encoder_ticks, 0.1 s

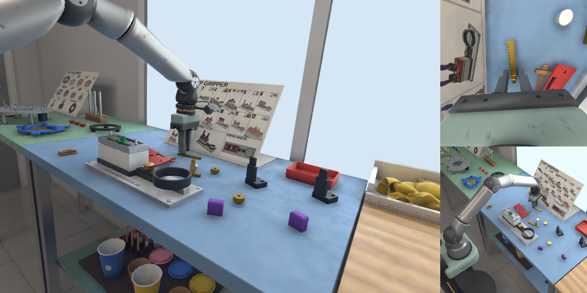R joints -1 50 -5 69 4 62 72, 688 -20 28, 0 0 -100, -97 -24 0, 22. Torso joints 474. Base. Camera 116 -573 246, 79 56 -25, 59 -80 8
2040,2616,1997,2831,2094,2749,2870,22,474,0,0,2048

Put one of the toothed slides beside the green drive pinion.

2040,2616,1997,2831,2094,2748,2870,0,474,0,0,2048
